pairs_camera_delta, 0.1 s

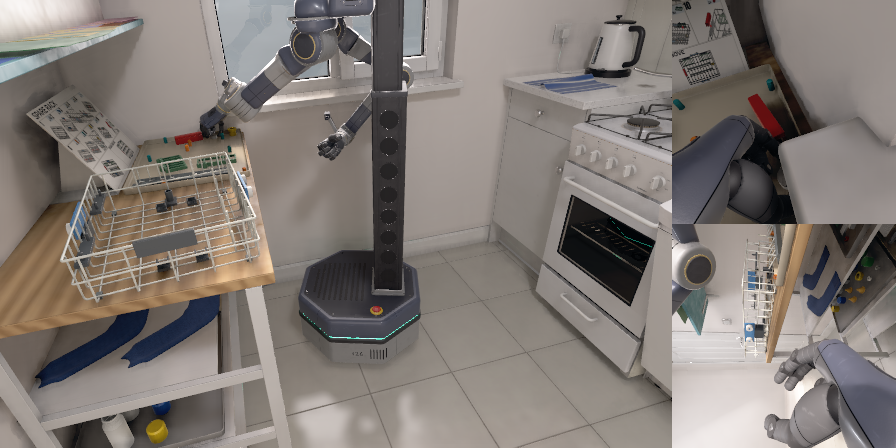R -12 -282 1425, 23 8 -97, -78 61 -13, 35, tips 15 22 124, 24 72 126, 7 72 125, -10 40 66, -22 39 59. L -496 -362 1666, -7 60 80, 95 -19 23, 21, tips 15 -22 124, 15 -72 125, 6 -44 75, -10 -40 67, -22 -39 60. Base. Camera 1328, -6 -86 -50

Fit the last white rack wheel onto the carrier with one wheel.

R: position x=+0 y=+0 z=+0 grip=-1 thumb thumb_x=+0 thumb_y=+0 thumb_z=+0 index index_x=+0 index_y=+0 index_z=+0 middle middle_x=-1 middle_y=+0 middle_z=+0 ring ring_x=+0 ring_y=+0 ring_z=-1 little little_x=+0 little_y=+0 little_z=-1 | L: position x=+0 y=+2 z=+2 rotation rx=-0.5 ry=-0.4 rz=+0.8 grip=-1 thumb thumb_x=+0 thumb_y=+0 thumb_z=+0 index index_x=+0 index_y=+0 index_z=+1 middle middle_x=+0 middle_y=+0 middle_z=+0 ring ring_x=+0 ring_y=+0 ring_z=+0 little little_x=+0 little_y=+0 little_z=+0 | base forward=+0 left=+0 turn_left=+0.0
